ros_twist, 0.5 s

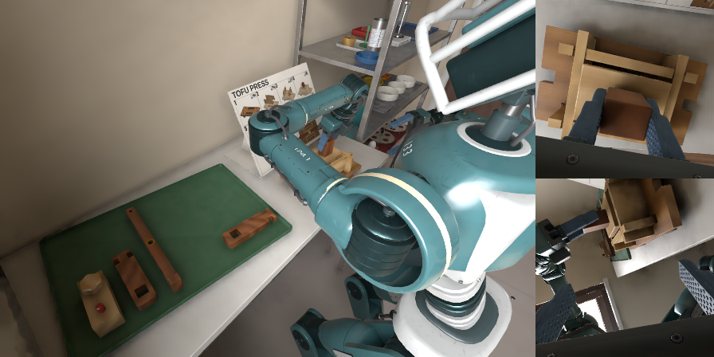R 317 -302 961, 27 91 -31, -6 -31 -95, 110. L 430 -101 954, 24 2 -97, 8 -100 0, 39. Base. Camera -54 525 1448, 59 -48 -64, -61 -79 3

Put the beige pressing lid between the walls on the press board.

right_twist: {linear: {x: 0.000, y: 0.000, z: 0.000}, angular: {x: 0.00, y: 0.00, z: 0.00}}
right_gripper: {position: 0.110}
left_twist: {linear: {x: -0.001, y: 0.000, z: -0.045}, angular: {x: 0.00, y: 0.00, z: 0.00}}
left_gripper: {position: 0.001}
cmd_vel: {linear: {x: 0.000, y: 0.000}, angular: {z: 0.000}}
